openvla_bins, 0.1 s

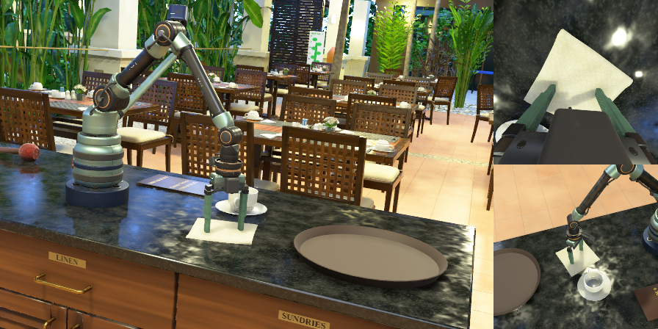R -57 157 1489, -8 97 21, -92 1 -39, 80. Camera 492, 8 -97 -21

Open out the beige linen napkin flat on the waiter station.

129 128 129 127 143 131 255
